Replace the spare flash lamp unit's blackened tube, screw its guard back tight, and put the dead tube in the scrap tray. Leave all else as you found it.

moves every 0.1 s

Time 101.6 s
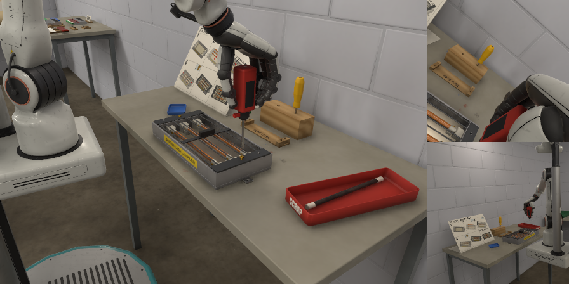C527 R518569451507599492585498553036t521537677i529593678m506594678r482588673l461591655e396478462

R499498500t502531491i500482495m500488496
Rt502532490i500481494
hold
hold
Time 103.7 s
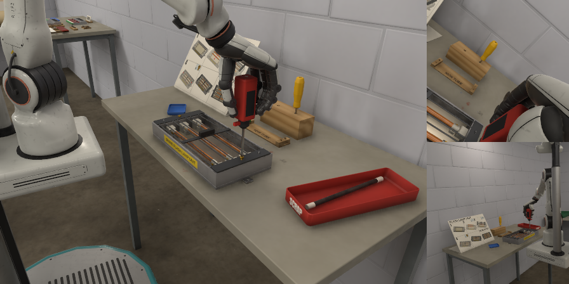C527 R518575452506600492585499553036t521537677i530594678m506594678r482588673l461591655e399478461

R498507500
R499507500
R499507500
R499508500
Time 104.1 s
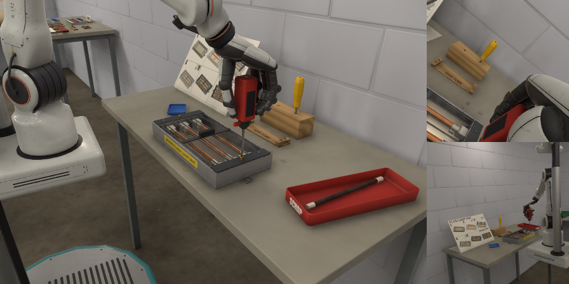C527 R518575452506600493585499553036t521537677i530594678m506594678r482588673l461591655e399478461

hold
Rt503532490i499481494
hold
hold
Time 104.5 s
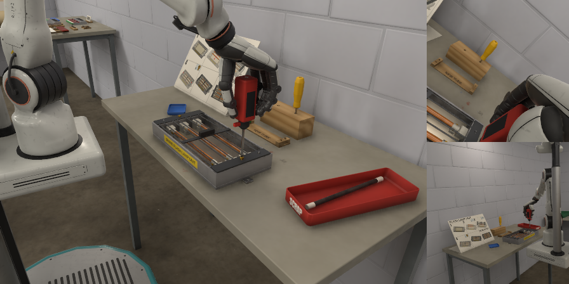C527 R518575452506600492585499553036t521537676i530594678m505594678r482588673l461591655e399478461

hold
R498508500t503533490i499480494m501487495
hold
hold
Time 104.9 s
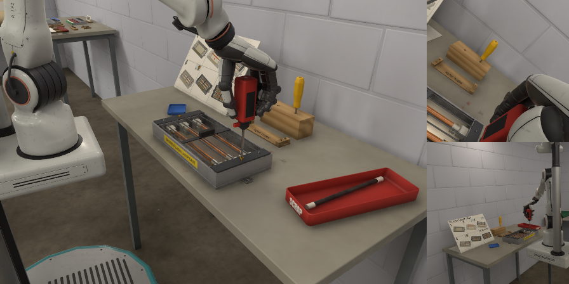C527 R518576452506600493585499553036t521537676i530594678m506594678r482588673l461591655e399478461

hold
hold
hold
R499508500
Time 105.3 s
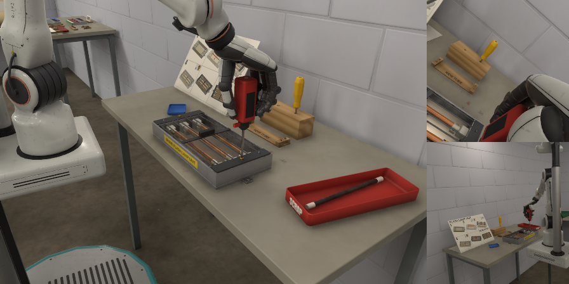C527 R518576452506600493585499553036t521537676i530594678m506594678r482588673l461591655e400478461

hold
hold
hold
hold
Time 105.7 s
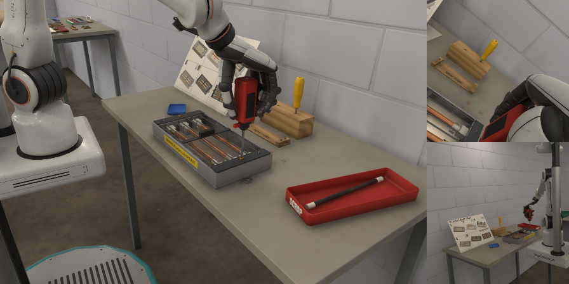C527 R518576452506600493585499553036t521537676i530594678m506594678r482588673l461591655e400478461

R498508501
hold
R499507500
Rt507533489
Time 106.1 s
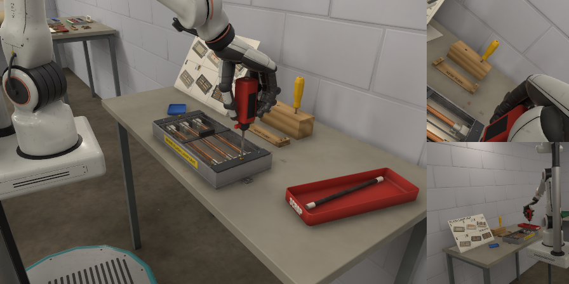C527 R518576452506600493584499554036t516537676i530592678m506596678r482588673l461591655e400478461

Rt510534489
R499508499t512535489m500485495
Rt515536489i499484495
Rt518537489
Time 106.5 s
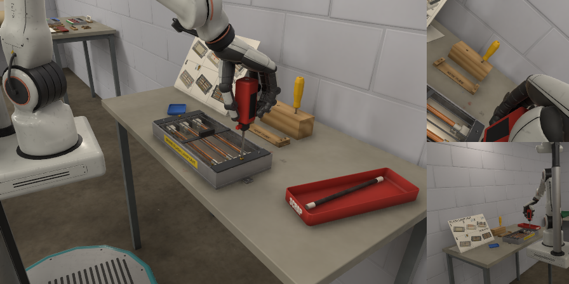C527 R518577452507599493584498555036t512536676i530590677m507596678r482588673l461591655e400478460

Rt519537489
hold
Rt520537489
R499506500500497501500
R498504499500489501500t521537489
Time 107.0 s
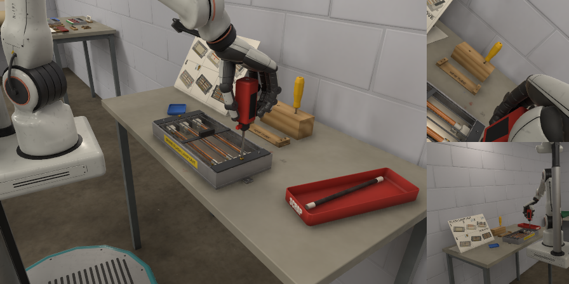C527 R518576452507599493580499560036t515536676i530590677m507596678r482588673l461591655e401478460

R498503499500485500500
R498502499500484500500
R498502500500484501500
R498502500501484501500t512535489i498481494m499487496
